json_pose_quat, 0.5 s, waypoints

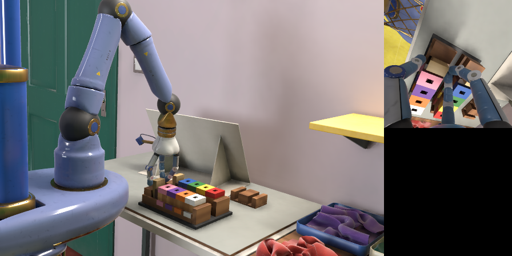R 363 -35 109, 5 9 -100, 100 -2 5, 34, tips 0 -57 148, 8 5 146, -7 5 148. Base. Camera -642 -1041 574, 73 65 -20, 67 -74 6
{"arm": {"position": [0.363, -0.035, 0.109], "rotation": [0.015, -0.713, -0.700, -0.048], "gripper": 0.034, "thumb": [0.000, -0.057, 0.148], "index": [0.008, 0.005, 0.146], "middle": [-0.007, 0.005, 0.148]}, "base": [0.000, 0.000, 0.000]}

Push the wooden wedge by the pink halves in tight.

{"arm": {"position": [0.351, -0.034, 0.128], "rotation": [-0.014, -0.710, -0.704, 0.004], "gripper": 0.035, "thumb": [0.000, -0.054, 0.147], "index": [0.011, 0.006, 0.146], "middle": [-0.008, 0.007, 0.147]}}
